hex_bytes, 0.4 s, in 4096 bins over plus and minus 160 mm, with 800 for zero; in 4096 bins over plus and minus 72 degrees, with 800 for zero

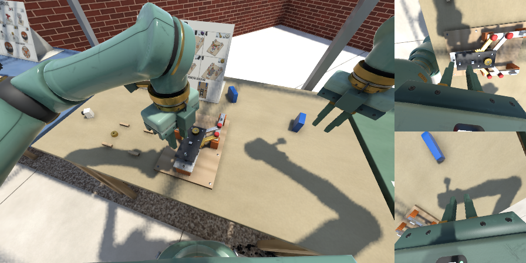R 333 280 248, 0 100 0, 67 0 -75, 19. L -48 288 207, 0 100 0, 61 0 79, 29. Base. Camera 431, 0 78 62, 100 0 0

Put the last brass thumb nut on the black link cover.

800800800800800800D3F800800800800800800BC97F377982A
